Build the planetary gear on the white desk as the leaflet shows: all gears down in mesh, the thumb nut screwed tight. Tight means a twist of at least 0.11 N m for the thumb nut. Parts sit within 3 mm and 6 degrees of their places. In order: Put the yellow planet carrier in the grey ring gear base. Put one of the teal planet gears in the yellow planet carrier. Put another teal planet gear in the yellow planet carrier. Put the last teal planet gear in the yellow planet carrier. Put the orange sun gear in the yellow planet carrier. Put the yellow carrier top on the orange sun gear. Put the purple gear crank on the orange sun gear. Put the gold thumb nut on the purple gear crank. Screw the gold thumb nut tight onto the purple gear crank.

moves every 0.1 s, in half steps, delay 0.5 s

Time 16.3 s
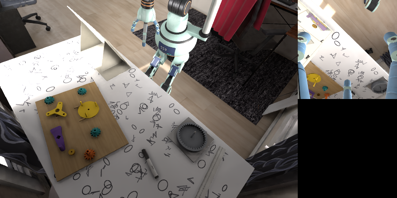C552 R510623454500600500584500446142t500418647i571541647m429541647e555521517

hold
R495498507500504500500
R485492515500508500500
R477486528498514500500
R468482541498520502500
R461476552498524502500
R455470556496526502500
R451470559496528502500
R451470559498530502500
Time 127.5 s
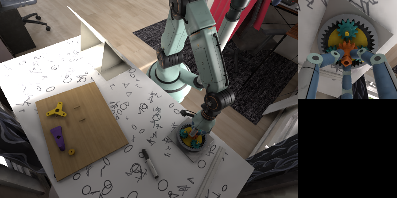C552 R573665333499600497573503569012t500485646i512507646m488506646e541553398

R498506500
R498506500
R498506500
R498506500
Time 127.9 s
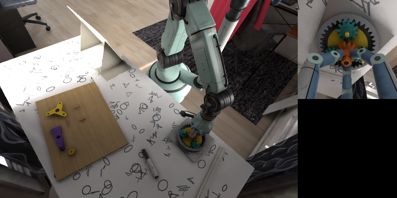C552 R573667333499600497571503570012t500485646i512507646m488506646e541553398

R498506500
R498506500
R498508500
R498508500
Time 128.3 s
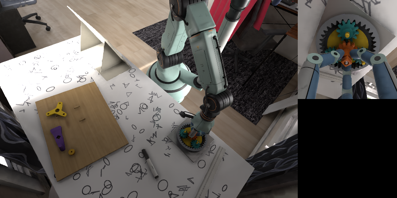C552 R573668333499600497571503570012t500485646i512507646m488506646e541553397

R500508500
hold
hold
hold
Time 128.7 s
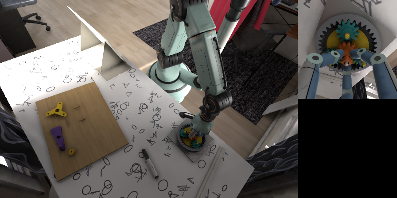C552 R573669333499600497571503570012t500485646i512507646m488506646e541554396

Rt499513493i490491494m512490492
Rt500504498i497497498m504497498
Rt500499500i501501500m499501500
Rt500497500i503502500m497502500
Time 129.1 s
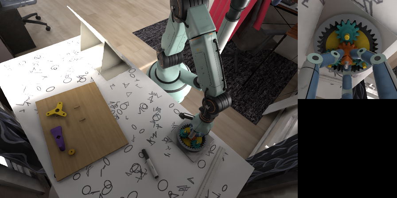C552 R573671333499600497571503570012t500485646i512506646m488506646e542554395

Rt500495500i504502500m494503500
Rt500492500i508504500m491505500
Rt500494500i506503500m493504500
Rt500497500m496503500
Ri501501501
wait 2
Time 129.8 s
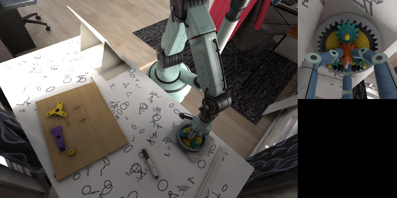C552 R573671333499600497571503570019t500481647i515508646m485508647e542554395

R498486500
R498468500i501501500
R496452500
R490444501t500499500m499501500
R472450507500506500500
